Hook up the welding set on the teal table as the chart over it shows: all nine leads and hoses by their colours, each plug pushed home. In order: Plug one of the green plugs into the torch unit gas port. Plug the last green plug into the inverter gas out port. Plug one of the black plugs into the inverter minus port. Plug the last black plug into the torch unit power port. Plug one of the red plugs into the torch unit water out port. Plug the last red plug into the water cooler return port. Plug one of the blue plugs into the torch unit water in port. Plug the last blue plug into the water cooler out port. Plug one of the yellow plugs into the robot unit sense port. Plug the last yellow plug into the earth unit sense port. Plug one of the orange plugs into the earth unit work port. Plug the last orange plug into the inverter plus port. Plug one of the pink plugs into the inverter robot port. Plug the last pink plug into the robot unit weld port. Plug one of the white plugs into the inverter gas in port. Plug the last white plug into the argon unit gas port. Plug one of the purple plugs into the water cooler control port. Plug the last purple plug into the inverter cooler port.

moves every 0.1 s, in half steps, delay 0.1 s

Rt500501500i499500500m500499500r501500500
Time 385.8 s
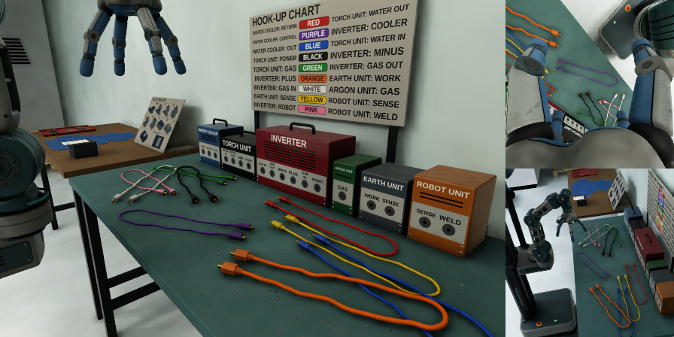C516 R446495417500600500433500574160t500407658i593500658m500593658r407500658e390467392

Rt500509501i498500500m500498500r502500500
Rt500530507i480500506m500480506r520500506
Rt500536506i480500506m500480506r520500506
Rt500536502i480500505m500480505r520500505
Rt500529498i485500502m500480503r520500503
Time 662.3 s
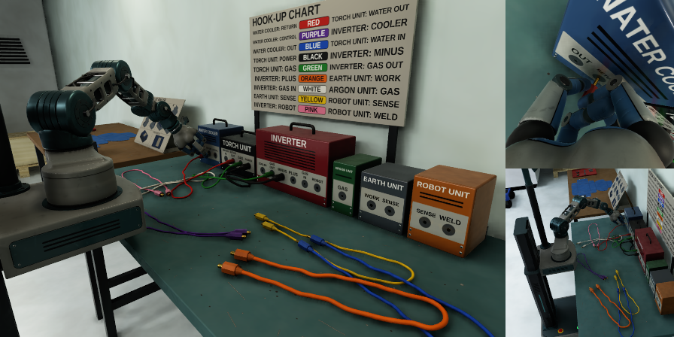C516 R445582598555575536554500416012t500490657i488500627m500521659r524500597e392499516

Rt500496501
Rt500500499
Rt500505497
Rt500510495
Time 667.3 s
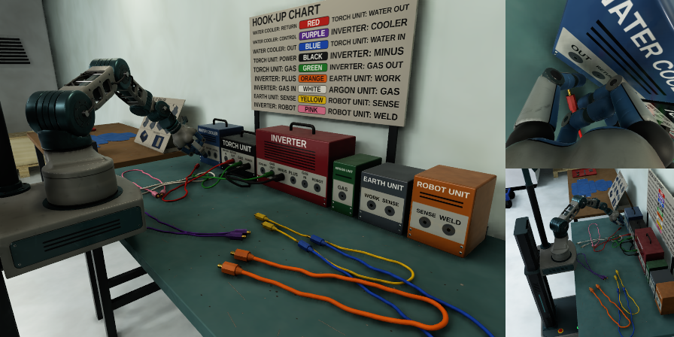C516 R445581596556575536555500416025t500478657i488500628m500522658r524500597e391496514

R484472471502470496500
R490480468502460496500
R488484463504454496500e517450441
R490490456507450496500
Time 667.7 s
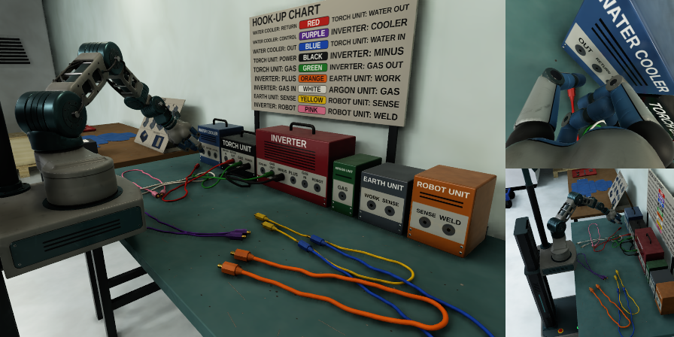C516 R440574589548572550573499431025t500478657i488500628m500522658r524500597e392482502

R491496451507448496500
R497506452506448497500
R499514455506450497500
R503520462507454499500
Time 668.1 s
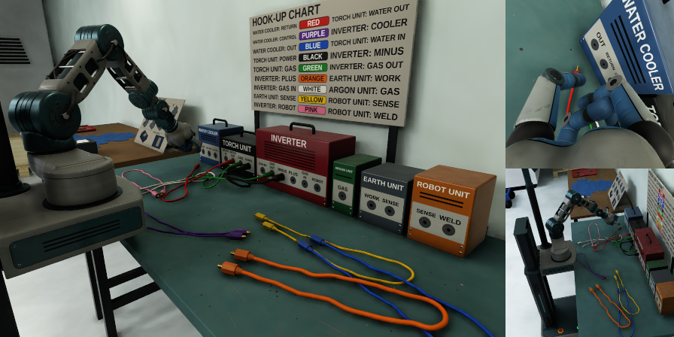C516 R438574580528568567592499462025t500478657i488500628m500522658r524500597e401475492

R504524469506458500500
R507528481506466500500
R506530489504476502500
hold
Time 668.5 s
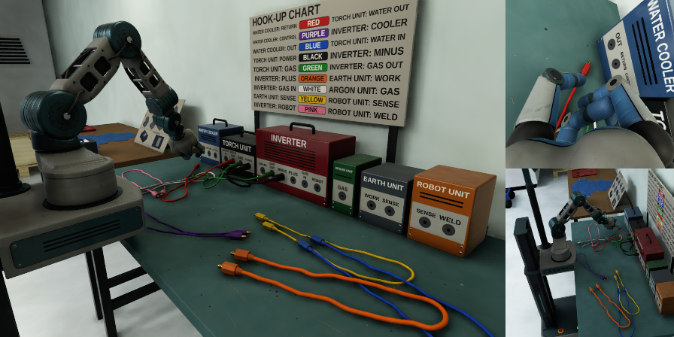C516 R438578575512565575599499485025t500478657i488500628m500522658r524500597e412476490

R501508499501496501500
hold
R501502499
hold
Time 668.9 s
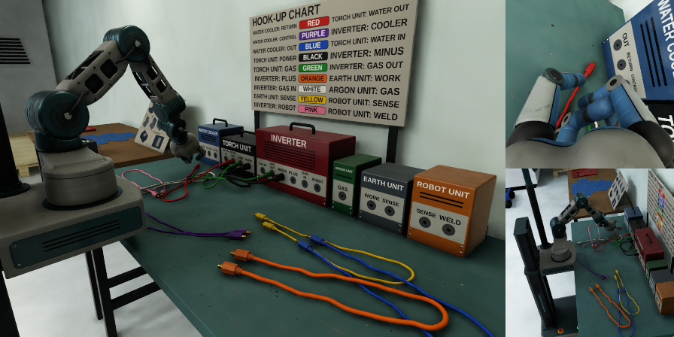C516 R438580574507564576600500490025t500478657i488500628m500522658r524500597e416479491

R502504511
R501510531
R502518547499498499500e499530528
R503522554
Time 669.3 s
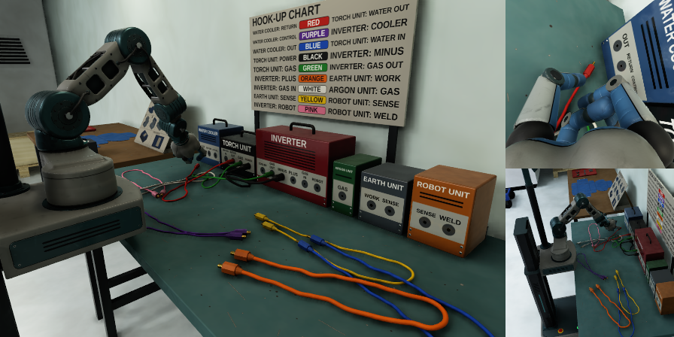C516 R438582579507565576600500491025t500478657i488500628m500522658r524500597e416482495

R503524551
R503526545500500500500
R504528537
R502528526
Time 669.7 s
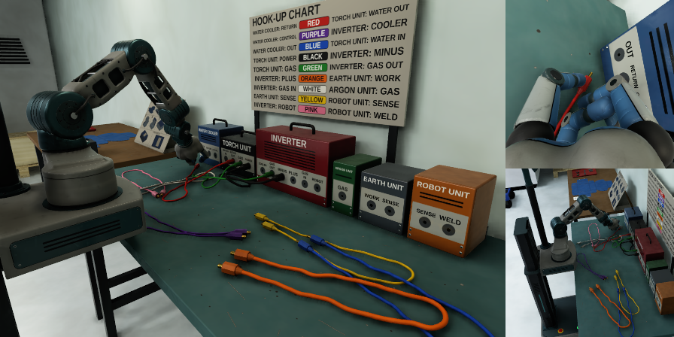C516 R439587589507565575600500492025t500478657i488500628m500522658r524500597e417489501

R501526516
R500522508
R503514503500500500500
hold
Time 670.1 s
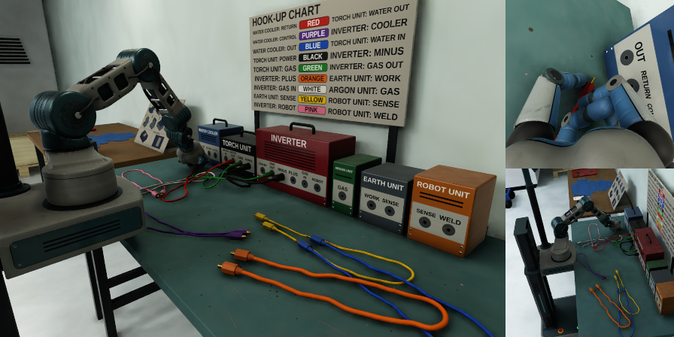C516 R439592592507565576600500492025t500478657i488500628m500522658r524500597e418492504

R500504500
hold
hold
R500502500499500501500
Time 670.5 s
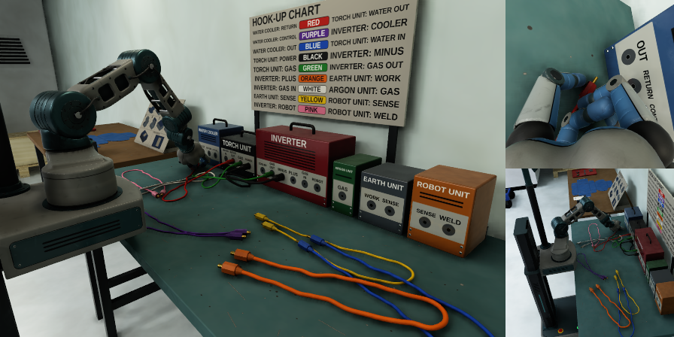C516 R439592592507565575600500492025t500478657i488500627m500522658r524500597e418493504

R500502500496500501500
hold
hold
Rt500508501m500495500
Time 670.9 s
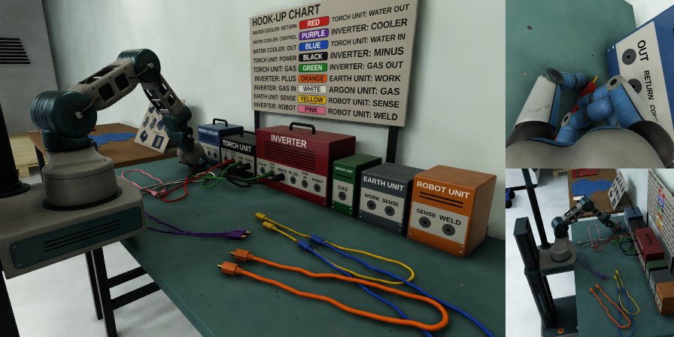C516 R439592592506567574600500492025t500478657i488500627m500522657r524500597e418492504

Rm500490497
Rt500508501m500491497
Rt500508500
Rt500508500
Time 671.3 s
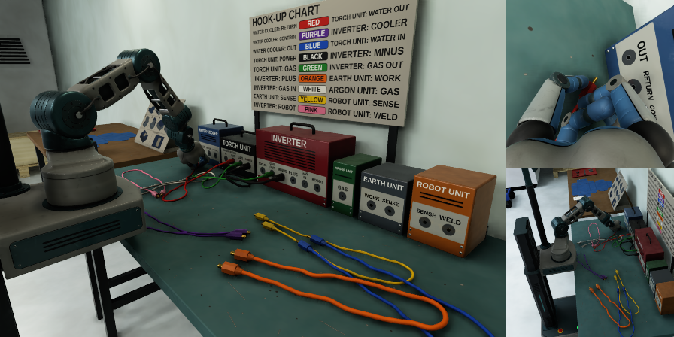C516 R439592592506566574600500492013t500485659i488500628m500517657r524500597e418492504

Rt500512497
R501504499t500513494
Rt500509494
Rt500502497
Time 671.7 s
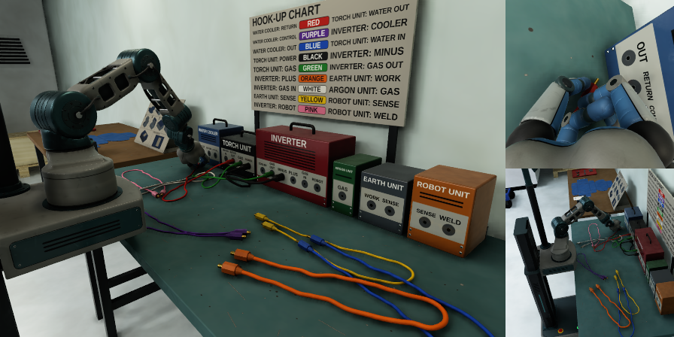C516 R439592592506566575600500492012t500490659i488500628m500521658r524500597e418492504

Rt500496499
Rt500494498
Rm500493497
Rt500500498m500495498
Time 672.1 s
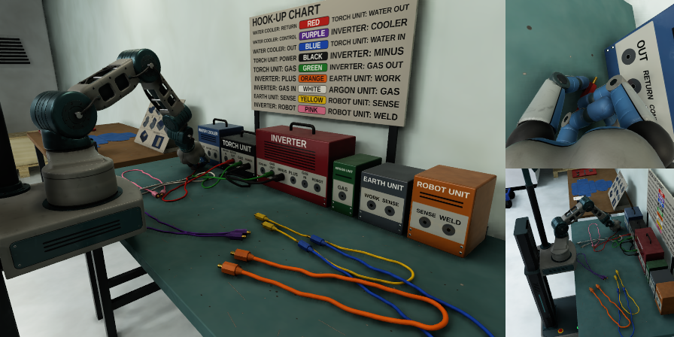C516 R440592592506567574600500492014t500484657i488500627m500518657r524500597e418492504

Rt500506499i500500501m500497499
Rt500509500m500490496
Rm500489495
Rt500508501
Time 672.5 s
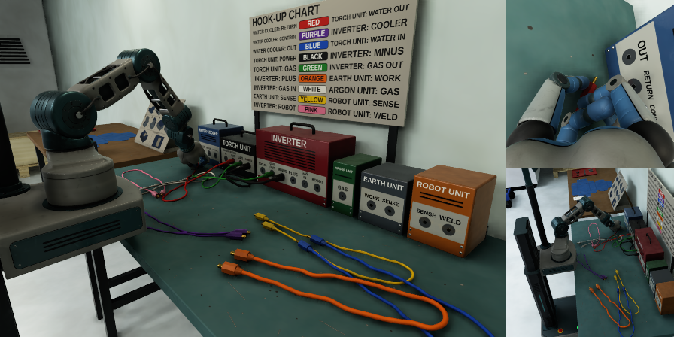C516 R439592592506567574600500492012t500486658i488500628m500517657r524500597e418492504

Rt500510498i500500499
Rt500511496i500500499
Rt500510494
hold
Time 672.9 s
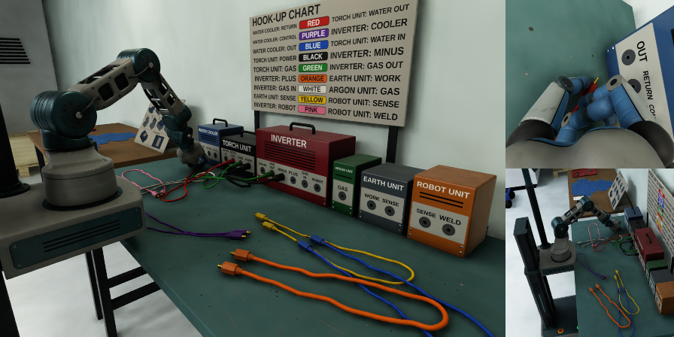C516 R439592592506567574600500492011t500488660i488500628m500518658r524500597e418492504

hold
hold
hold
hold
R503488497497502500500
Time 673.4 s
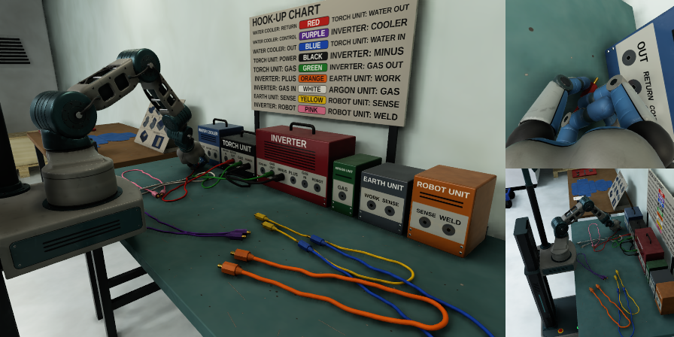C516 R439592592506566574600500492011t500488659i489500628m500518658r524500597e418492504

R502476496497506500500
R497470497497518500500
R496476498494530500500
R494478500494538500500
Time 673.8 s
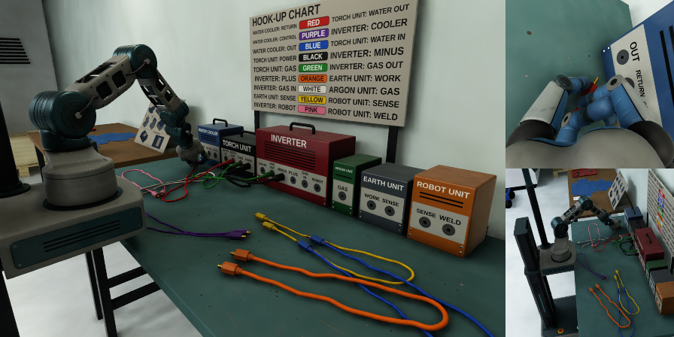C516 R439589591510568573599500486011t500488659i489500628m500518658r524500597e415488503

R497476500494544500500
R496474501493548501500
R497472503494550503500
R501476507494550503500
